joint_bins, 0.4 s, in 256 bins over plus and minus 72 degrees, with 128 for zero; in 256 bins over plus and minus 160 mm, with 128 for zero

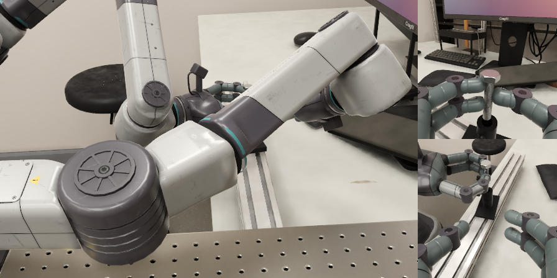R joints 117 15 -75 57 135 -85 19, 736 57 177, -37 74 -56, 89 45 1, 41, tips 0 -30 145, 12 28 146, -12 28 146. L joints 153 14 -129 117 -137 103 41, 688 170 160, 87 49 -9, 49 -87 0, 5, tips 0 13 129, 12 -9 130, -12 -10 130. Torso joints 45. Camera 588 -795 615, 1 87 -49, 100 -4 -4

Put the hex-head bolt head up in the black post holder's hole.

135 125 123 131 120 127 136 83 128 128 128 128 128 128 128 128 128 126 127 127 127 127 128 129 0 128 128 129 128 129 128 128 128 128 128
